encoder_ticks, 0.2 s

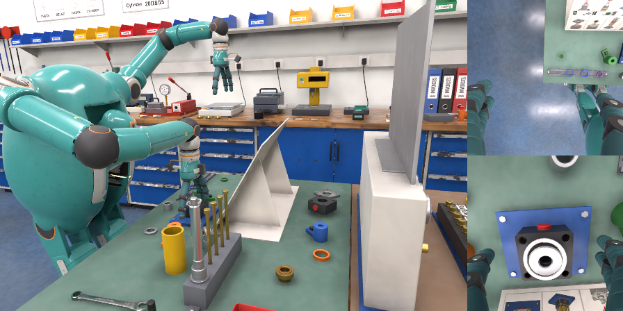R joints 76 27 -72 96 72 -89 -8, 397 8 44, 0 0 -100, -1 100 0, 126, tips 0 -74 145, 12 73 146, -12 73 146. L joints 2 127 17 101 -53 91 -71, 344 420 363, 0 0 -100, 0 -100 0, 126, tips 0 75 145, 12 -74 147, -12 -74 147. Torso joints 485. Base. Camera 856 -838 457, -34 90 -26, 94 34 -4
2917,2353,1230,3137,2873,1041,1961,126,0,-74,145,12,73,146,-12,73,146,2070,3490,2238,3199,1449,3081,1245,126,0,75,145,12,-74,147,-12,-74,147,485,0,0,2048

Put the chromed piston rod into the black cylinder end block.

2927,2360,1240,3145,2886,1030,1961,106,0,-62,145,12,62,146,-12,62,146,2068,3491,2238,3199,1450,3080,1244,126,0,75,145,12,-74,147,-12,-74,147,485,0,0,2048
